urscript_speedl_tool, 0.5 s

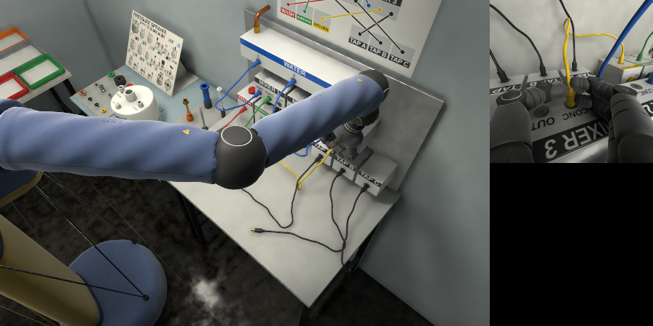R 245 942 765, -13 94 33, -62 -33 71, 5, tips 0 -17 158, 15 6 159, -15 15 159. Base. Camera 1961, -5 80 60, 100 6 0

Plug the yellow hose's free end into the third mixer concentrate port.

speedl(in_tool([0.011, 0.001, -0.001, 0.00, 0.00, 0.00]), a=5)
rq_move(255)
set_thumb([0.000, 0.000, 0.000])
set_index([0.000, 0.000, 0.000])
set_middle([0.000, 0.000, 0.000])
set_base([0.000, 0.000, 0.000])
